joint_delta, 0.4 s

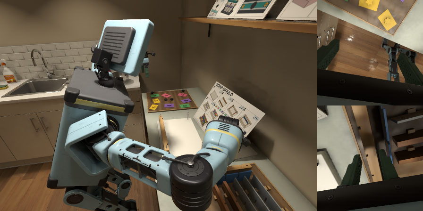R joints 131 59 -108 101 -83 83 52, 504 -346 90, 0 0 -100, -20 -98 0, 34. L joints 20 119 19 105 121 -94 23, 396 447 281, 0 0 -100, 0 -100 0, 110. Torso joints 416. Base. Camera 117 -729 674, 26 83 -49, 94 -33 -4

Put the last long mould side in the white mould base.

R463498492499475464503500 B500500500
